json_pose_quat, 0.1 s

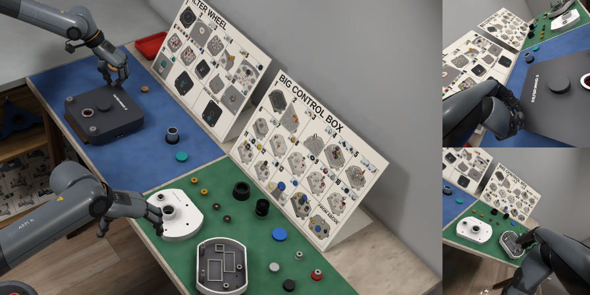R 464 -317 1096, 0 0 -100, 100 0 0, 96, tips 17 -13 122, 29 106 123, 6 107 125, -18 107 121. L 588 371 927, 0 0 -100, -83 55 0, 8, tips 17 -34 123, 25 -61 124, 6 -56 124, -14 -42 57. Base. Camera 291 -1117 2180, 30 64 -71, 93 -35 8
{"right": {"position": [0.464, -0.317, 1.096], "rotation": [0.000, 0.707, 0.707, 0.000], "gripper": 0.096, "thumb": [0.017, -0.013, 0.122], "index": [0.029, 0.106, 0.123], "middle": [0.006, 0.107, 0.125], "ring": [-0.018, 0.107, 0.121]}, "left": {"position": [0.588, 0.371, 0.927], "rotation": [0.001, -0.474, 0.881, -0.001], "gripper": 0.008, "thumb": [0.017, -0.034, 0.123], "index": [0.025, -0.061, 0.124], "middle": [0.006, -0.056, 0.124], "ring": [-0.014, -0.042, 0.057]}, "base": [0.000, 0.000, 0.000]}

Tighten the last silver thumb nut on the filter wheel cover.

{"right": {"position": [0.465, -0.317, 1.095]}, "left": {"position": [0.589, 0.370, 0.927], "rotation": [-0.001, -0.310, 0.951, 0.003], "gripper": 0.000, "thumb": [0.022, -0.069, 0.104], "index": [0.023, -0.041, 0.115], "middle": [0.006, -0.041, 0.115], "ring": [-0.013, -0.042, 0.057]}}
